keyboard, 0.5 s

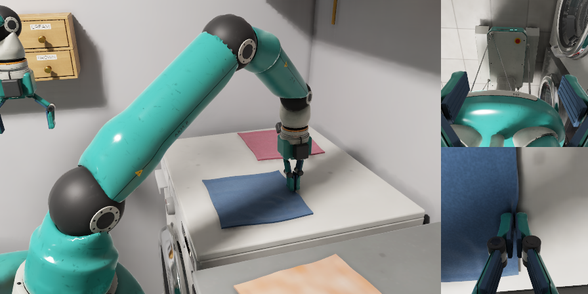R 179 483 836, 5 100 1, 97 -5 25, 2. L -448 317 806, 0 100 0, 96 0 27, 96. Camera 506, 0 41 91, 100 1 0

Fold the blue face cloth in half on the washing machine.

R> a66 r42 s17 i4 l15 x2
